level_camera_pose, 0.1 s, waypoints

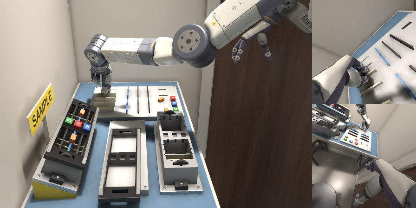R 360 332 1071, 9 98 -18, -97 13 20, 96, tips 15 -12 123, 21 106 124, 4 106 125, -13 107 122, -28 104 102. L -184 451 1019, -9 100 0, 6 0 -100, 0, tips 15 -40 125, 25 -53 126, 6 -54 125, -10 -40 61, -21 -39 55. Base. Camera 470, 0 44 90, 100 -1 0
R590583518509598482403513520096t500500500i500500500m500500500r500500500l500500500 L454613505491600500506500400000t500500500i500500500m500500500r500500500l500500500 B500500500

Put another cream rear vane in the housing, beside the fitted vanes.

R590583518509598481403513521096 Lt502487496i498507497m500504498r500499497l500499498
